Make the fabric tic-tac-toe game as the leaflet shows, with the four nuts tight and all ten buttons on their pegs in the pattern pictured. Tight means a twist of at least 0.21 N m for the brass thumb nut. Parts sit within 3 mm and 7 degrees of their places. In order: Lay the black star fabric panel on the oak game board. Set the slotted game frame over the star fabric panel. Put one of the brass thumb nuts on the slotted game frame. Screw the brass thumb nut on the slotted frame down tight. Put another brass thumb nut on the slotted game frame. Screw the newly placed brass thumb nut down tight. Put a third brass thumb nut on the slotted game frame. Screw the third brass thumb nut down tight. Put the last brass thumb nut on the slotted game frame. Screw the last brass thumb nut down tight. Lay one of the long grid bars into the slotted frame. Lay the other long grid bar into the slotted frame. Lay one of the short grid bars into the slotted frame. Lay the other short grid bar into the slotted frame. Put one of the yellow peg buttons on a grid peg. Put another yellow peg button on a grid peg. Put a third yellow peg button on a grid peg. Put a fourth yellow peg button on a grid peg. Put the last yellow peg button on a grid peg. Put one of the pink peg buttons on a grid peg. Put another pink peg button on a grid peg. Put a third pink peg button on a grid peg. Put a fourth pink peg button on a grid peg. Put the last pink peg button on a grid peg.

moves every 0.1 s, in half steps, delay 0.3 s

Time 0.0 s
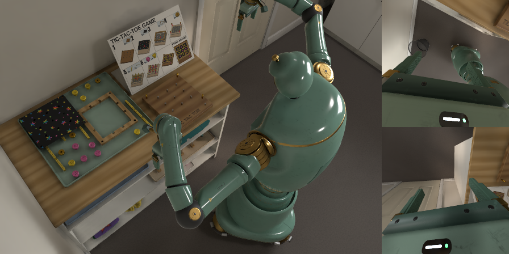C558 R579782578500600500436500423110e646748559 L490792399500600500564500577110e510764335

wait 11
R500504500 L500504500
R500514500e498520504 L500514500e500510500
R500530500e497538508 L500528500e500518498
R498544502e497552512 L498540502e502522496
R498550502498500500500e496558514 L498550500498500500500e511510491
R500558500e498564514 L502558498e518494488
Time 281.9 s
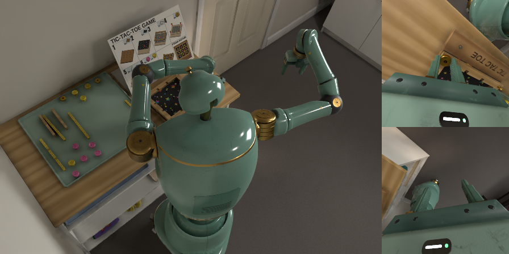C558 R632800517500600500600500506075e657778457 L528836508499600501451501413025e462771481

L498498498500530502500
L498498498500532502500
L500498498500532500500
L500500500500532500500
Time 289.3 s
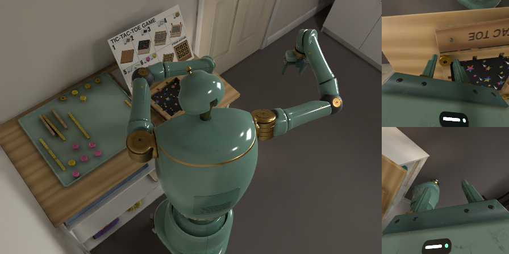C558 R631800517500600500600500506075e657778457 L529836508499600501411500454039e462776481

L498500498500438500500
L500498498500438500500
L500498500502440498500
L500498500502462498500
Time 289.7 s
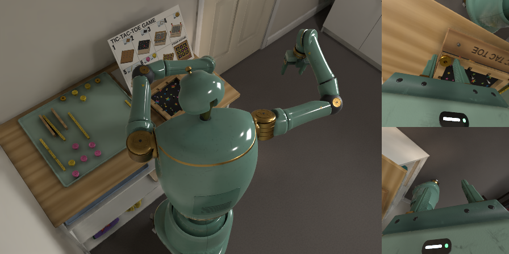C558 R631800517500600500600500506075e657778457 L529836508499600501442500419039e462772481

L498498498500486500500
hold
hold
hold
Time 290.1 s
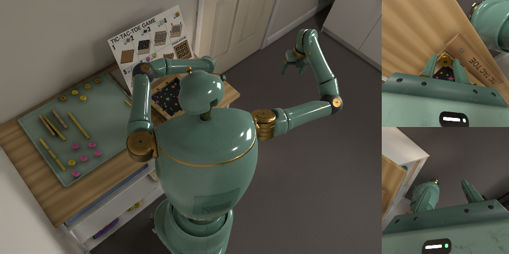C558 R631800517500600500600500506075e657778457 L529836508499600502473501404039e463768480

L500500500
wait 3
L500498498500500500496
hold
L500498500500500500496
hold
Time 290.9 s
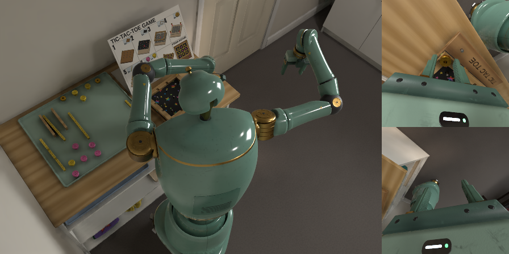C558 R631800517500600500600500506075e657778457 L529836508499600501473501404039e463768480

L500500498500500500496
hold
L500498498500500500496
hold
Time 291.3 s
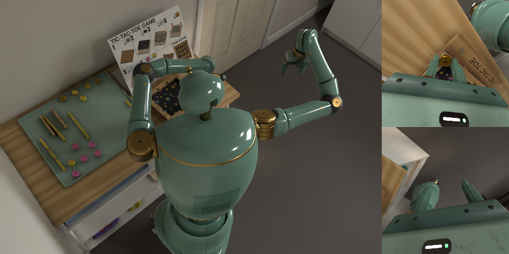C558 R631800517500600500600500506075e657778457 L529836508499600501473501404031e463768480

hold
hold
L498498500500500500496
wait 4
L500498498
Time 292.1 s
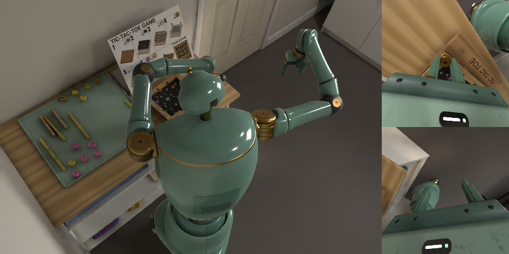C558 R632800517500600500600500506075e657778457 L529836508499600501473501404025e463768480

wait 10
L500498498500518500500
L500498498500550500500
L500498498500574500500
L500498498500582502500
L498498500500582502500
L498498500500580502500
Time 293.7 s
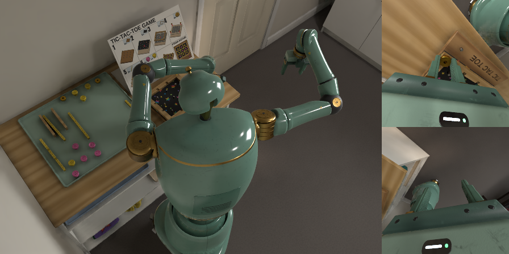C558 R631800517500600500600500506075e657778457 L529836508499600501458501409025e463769481

L498498500498580502500
L498498500498582502500
L498498500500582502500
L500498498500582502500
